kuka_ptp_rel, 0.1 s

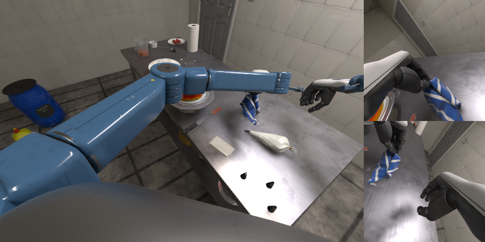R joints 45 51 -24 84 63 -75 -8, 834 -497 138, 0 0 -100, 94 34 0, 30, tips 22 41 176, 30 93 178, 6 92 178, -17 93 173, -39 96 155. L joints 82 -7 -93 65 26 -79 89, 900 -229 137, 34 5 -94, -93 -13 -34, 0, tips 21 -57 177, 30 -75 179, 6 -71 179, -18 -70 173, -39 -73 155. Torso joints 378. Camera 136 14 649, 65 16 -75, 23 -97 0

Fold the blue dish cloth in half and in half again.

R: GRIP(29.9)
